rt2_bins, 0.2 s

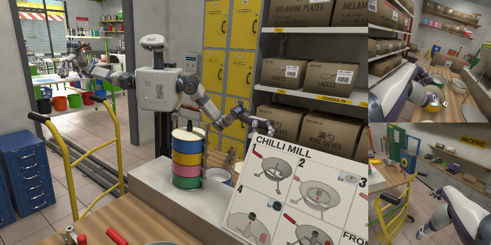R 385 -384 420, 20 36 -91, 98 -4 20, 96, tips 15 -12 123, 21 106 124, 4 106 125, -13 107 122, -28 104 102. L 402 665 187, 84 16 -52, 4 -97 -24, 32, tips 15 -23 124, 21 -70 126, 4 -70 125, -12 -71 122, -27 -73 109. Base. Camera 1531 521 638, -92 -21 -34, -23 97 2

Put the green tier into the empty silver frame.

0 128 128 128 128 128 128 0 128 128 128 128 128 128 128 128 128 128 128 128 128 128 128 156 136 126 134 156 124 169 128 128 128 128 128 128 128 128 128 128 128 128 128 128 128 128 128 128
